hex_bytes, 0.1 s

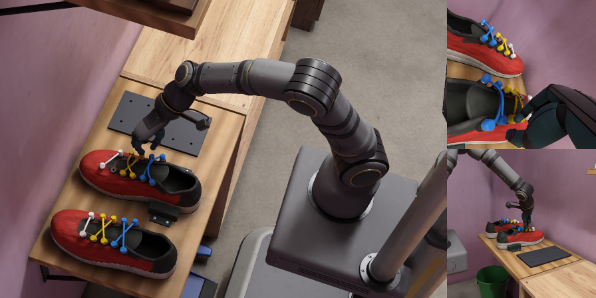R -16 1413 901, 0 100 1, -89 0 -47, 6, tips 13 25 104, 13 51 105, 5 37 62. Base. Camera 1515, 9 84 54, 99 -11 0

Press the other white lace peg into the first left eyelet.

7E581A7BE800800800E2B800800800800800800800800800800800800
